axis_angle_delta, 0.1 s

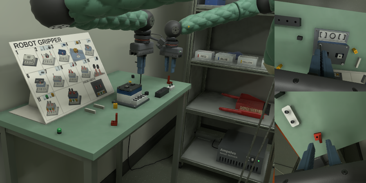R 776 -111 875, 0 0 -100, 98 21 0, 26. L 657 178 931, 0 0 -100, -29 96 0, 3. Base. Camera -242 906 1224, 74 -59 -32, -61 -79 4

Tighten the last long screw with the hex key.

right position: 0.0 0.0 0.0
left position: 0.1 0.0 -0.1; rotation: 0.00 0.00 -1.00 28.0; gripper: 0.0
base: 0.0 0.0 0.0
